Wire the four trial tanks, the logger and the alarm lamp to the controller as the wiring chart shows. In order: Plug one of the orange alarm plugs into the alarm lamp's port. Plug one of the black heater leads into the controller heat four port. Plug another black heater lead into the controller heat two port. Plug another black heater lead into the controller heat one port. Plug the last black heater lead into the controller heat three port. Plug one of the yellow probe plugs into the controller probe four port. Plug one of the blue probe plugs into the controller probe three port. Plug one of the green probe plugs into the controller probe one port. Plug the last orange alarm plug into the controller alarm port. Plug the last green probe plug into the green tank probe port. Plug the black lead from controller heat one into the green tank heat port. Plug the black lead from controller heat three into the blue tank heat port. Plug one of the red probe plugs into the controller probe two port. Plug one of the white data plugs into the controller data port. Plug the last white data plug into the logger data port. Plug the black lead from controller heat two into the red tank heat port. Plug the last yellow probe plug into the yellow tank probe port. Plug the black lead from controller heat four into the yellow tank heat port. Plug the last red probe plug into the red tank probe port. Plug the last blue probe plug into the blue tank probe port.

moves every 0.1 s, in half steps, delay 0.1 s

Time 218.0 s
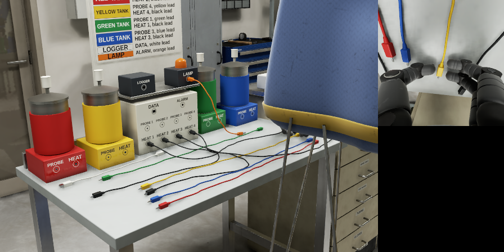C517 R609643686513598511429502570022t500477659i515521660m485522661e678489649

hold
Rt500507499i500495500m500494499
R502498498
Rt500506500i500495500
Rt500503500i500495500m500495500
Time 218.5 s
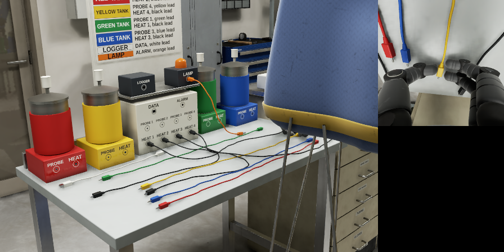C517 R609643686513598511429501570012t500483658i515517660m485517660e678489649

Rt500502500i500495500m500496500
Rt500503500i500495500m500495500
Rt500499500i500499500m500499500
Rt500502499i500497499m500497499
Rt500506496i500495497m500495497
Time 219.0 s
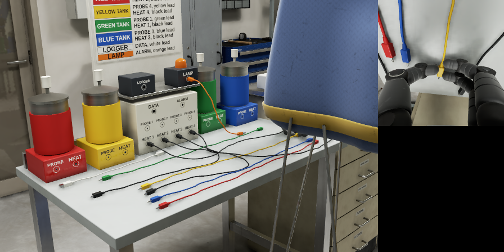C517 R609643686513598511429501570007t500484659i515514661m485514660e678489649

Rt500508496i500493497m500493497
Ri500494497m500494497
hold
Ri500494497
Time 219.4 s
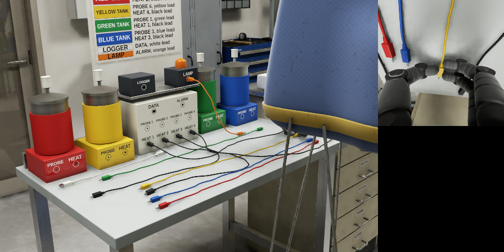C517 R609643686513598511429501570005t500485658i515512660m485513660e678489649

Rt500507496
hold
R500494496
R498492496
R500486498
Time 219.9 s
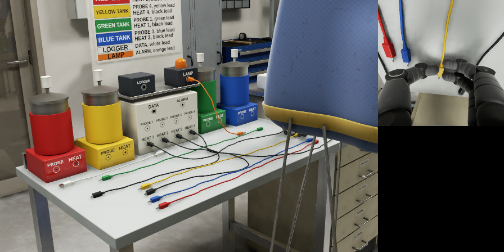C517 R609643685513598511429501570005t500485658i515512660m485513660e678489649

R500478498
R500470498
R500464496500496498500
R494450492500492498500
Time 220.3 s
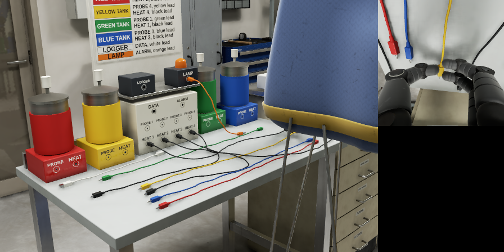C517 R609638686513598512429501570004t500485658i515511660m485513660e680488648

R480430484500488496500
R469414475500486494500
R461404467500486494500
R457406463500486494500
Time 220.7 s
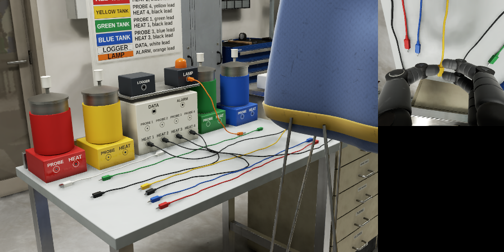C517 R605623682514598513422503563004t500485658i515511660m485513660e683486646

R451414459500486494500
R447434459498484494500
R449456459498482494500
R449472459500478492500e449490527
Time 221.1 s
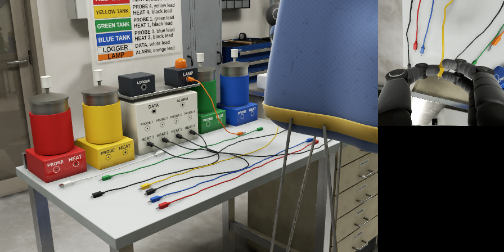C517 R595607674516598515416505554004t500486658i515511660m485513660e680484648

R449484459500474490500
R443488457500470490500
R441494453500470492500e425484532
R437494453500470492500e411466530
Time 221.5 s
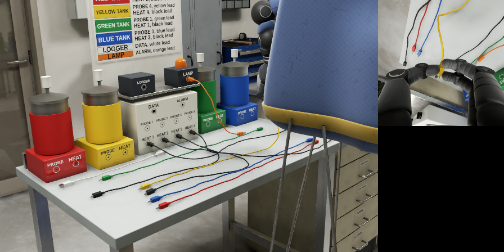C517 R583604666518597519407511535003t500486658i515511660m485513660e668482654

R435492453500470492500e401460530
R433492451500468490500
R433492449500468492500e394468520
R435494449500470492500e392466516
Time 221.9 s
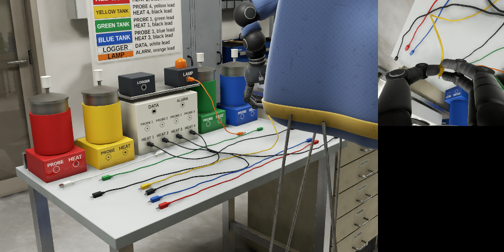C517 R569603656520595523402517513003t500486657i515511660m485513660e646475660

R435490453500470492500
R433494451500470492500e394474508
R437498455500470492500e388466500
R439494459500470492500
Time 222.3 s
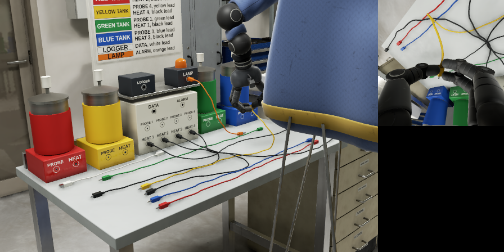C517 R554603646519594528403523490002t500487657i515511660m485513660e622468663

R443496461500470492500e416490496
R439498469500470492500
R434502477500468492500e410490488
R424508490500468492500e400474480
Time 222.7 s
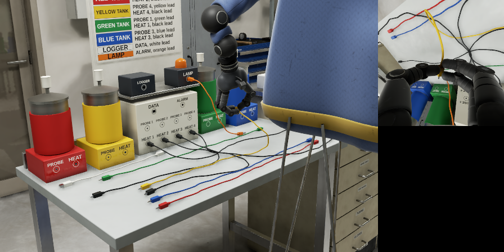C517 R541603640519593533410529469002t500487657i515511660m485513660e600463662

R412512500500470492500
R408514512500470492500e418500480
R410516520502468492500
R418516526502468494500
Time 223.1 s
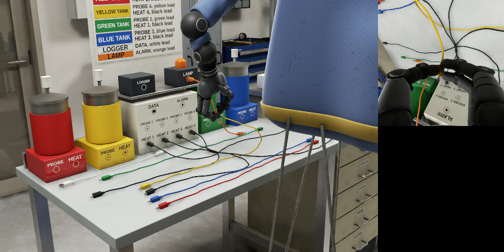C517 R522606641517591537422535449002t500487657i515511660m485513660e578460657

R433518529500470494500
R449520541500476496500e490532500
R467524551
R485528556
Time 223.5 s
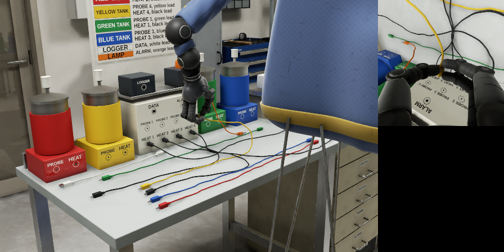C517 R508611649514591540435539435002t500487657i515511660m485513660e569464655

R495524558
R501520554
R503516546
R503510540
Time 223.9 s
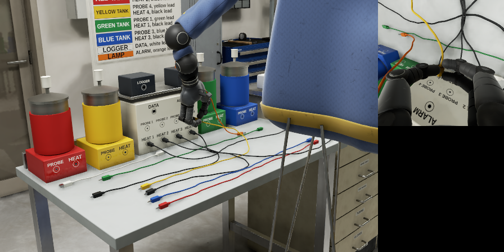C517 R506617662514591540435539435002t500487657i515511660m485513660e571469656

R501506534
R501502526e520524508
R502500518e526530509
R504498514
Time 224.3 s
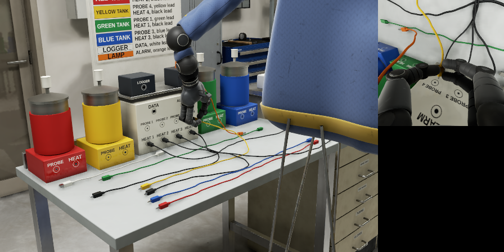C517 R506619669513591540435538435002t500487657i515511660m485513660e575472657

R504496508
R502496502
hold
R500496496502500500500
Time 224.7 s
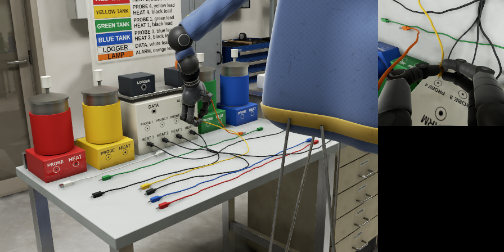C517 R507619671513591540434538435002t500487657i515511660m485513660e578474658

hold
hold
R498496500
R496498502498500498500
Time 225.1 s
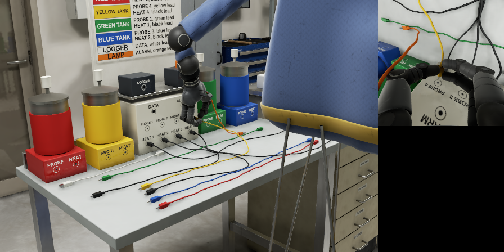C517 R507619671513590541434539435002t500487657i515511660m485513660e577474658

R494498504498498498500
R494498506498498498500
R494498508498500498500
R494496508496500498500
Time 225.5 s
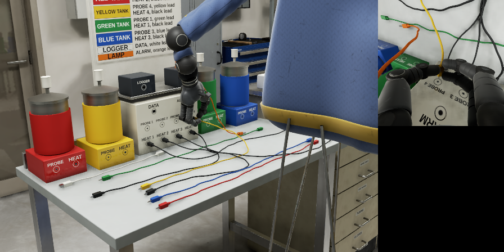C517 R506619673514591539436539434002t500487657i515511660m485513660e576474658

R494496506496498498500
R496496506498498498500
R496498504
R496496502
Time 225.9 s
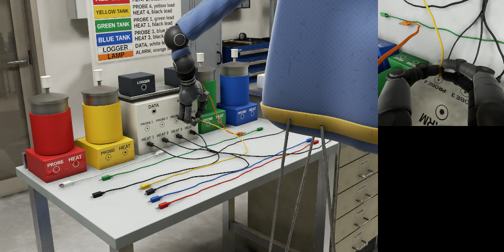C517 R505619675515591537437538433002t500487657i515511660m485513660e576474658

R496496502
R496496504
R496496502
R496496502
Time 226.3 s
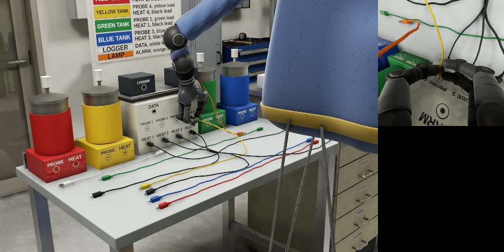C517 R504619676515592537437538432002t500487657i515511660m485513660e575474658

hold
R498494500
R498496500
hold
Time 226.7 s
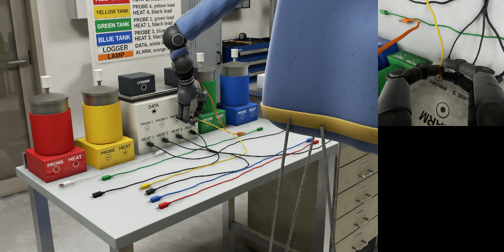C517 R503619676515592537437538432002t500487657i515511660m485513660e575474658

hold
hold
Rt500509495i500492495m500490495
Rt500512494i500489494m500488494
hold
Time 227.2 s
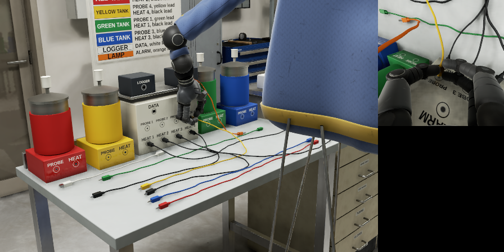C517 R503619677515591537437538432002t500487657i515511660m485513660e575474658

R500496500t500512493m500487493
R498496502t500512493i500488493
R496498502
R496498502
